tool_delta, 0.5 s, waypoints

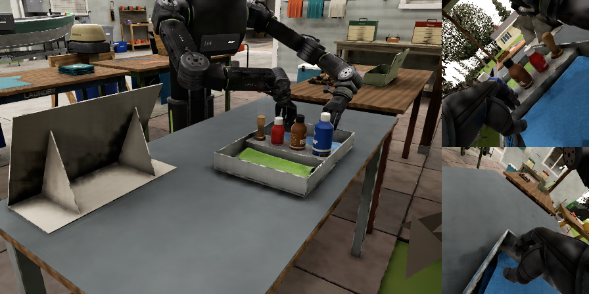R 231 393 1230, -8 100 2, 62 3 79, 30, tips 12 18 104, 18 60 105, 3 61 105, -10 61 102, -23 63 92. L 359 369 1080, -14 98 -16, 62 21 75, 27, tips 12 -20 104, 18 -58 105, 3 -59 105, -11 -59 102, -23 -60 92. Base. Camera 1260, 0 37 93, 100 0 0

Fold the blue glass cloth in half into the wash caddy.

R486489482503492500501t500500500i500501500m500500500r500501500l500500500 L500500500500500500501t501500500i500500500m500500500r500500500l500500500 B500500500
